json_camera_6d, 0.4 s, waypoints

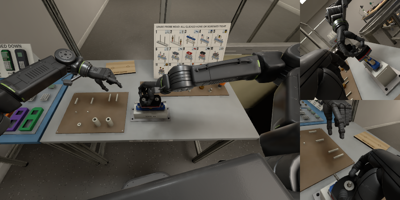R -30 -2 514, -37 72 58, -52 -68 51, 16, tips 16 19 96, 14 59 96, 5 36 72, -8 34 55, -18 33 49. L -165 -54 540, 42 58 69, -90 16 42, 46, tips 12 1 103, 13 -79 103, 5 -36 62, -8 -33 55, -18 -32 50. Base. Head -13 53. Camera 535, 0 -60 -80
{"right": {"position": [-0.030, -0.002, 0.514], "rotation": [-0.768, 0.109, -0.631, -0.520, -0.682, 0.514], "gripper": 0.016, "thumb": [0.016, 0.019, 0.096], "index": [0.014, 0.059, 0.096], "middle": [0.005, 0.036, 0.072], "ring": [-0.008, 0.034, 0.055], "little": [-0.018, 0.033, 0.049]}, "left": {"position": [-0.165, -0.054, 0.540], "rotation": [-0.134, 0.797, -0.589, -0.895, 0.157, 0.417], "gripper": 0.046, "thumb": [0.012, 0.001, 0.103], "index": [0.013, -0.079, 0.103], "middle": [0.005, -0.036, 0.062], "ring": [-0.008, -0.033, 0.055], "little": [-0.018, -0.032, 0.050]}, "base": [0.000, 0.000, 0.000], "head": [-0.228, 0.931]}

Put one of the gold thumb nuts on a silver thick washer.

{"right": {"position": [-0.030, 0.001, 0.518], "rotation": [-0.766, 0.103, -0.635, -0.519, -0.680, 0.517], "gripper": 0.081, "thumb": [0.013, -0.010, 0.103], "index": [0.020, 0.088, 0.105], "middle": [0.005, 0.091, 0.105], "ring": [-0.008, 0.033, 0.054], "little": [-0.018, 0.032, 0.048]}, "left": {"position": [-0.164, -0.054, 0.541], "rotation": [-0.134, 0.796, -0.590, -0.895, 0.158, 0.417], "gripper": 0.046, "thumb": [0.013, 0.000, 0.103], "index": [0.013, -0.079, 0.103], "middle": [0.005, -0.036, 0.062], "ring": [-0.008, -0.033, 0.054], "little": [-0.018, -0.032, 0.050]}, "base": [0.000, 0.000, 0.000], "head": [-0.227, 0.930]}
